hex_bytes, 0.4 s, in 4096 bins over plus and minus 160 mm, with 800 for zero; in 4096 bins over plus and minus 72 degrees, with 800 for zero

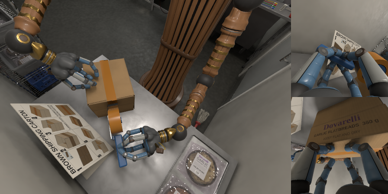R -223 578 370, 66 75 -3, 56 -47 68, 51, tips 0 -35 178, 36 0 179, 0 36 179, -36 0 179. L -52 618 55, -96 -4 -26, -1 -98 22, 17, tips 0 18 174, 17 14 173, 4 -18 175, -14 -14 172. Base. Camera 1700, 8 89 44, 100 -9 0

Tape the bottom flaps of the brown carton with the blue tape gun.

8038017FE800800800A9E800800800800800800800800800800800800AD39688078007F38A3FD78008008008008008007F48068018008008007FF7FF7FF
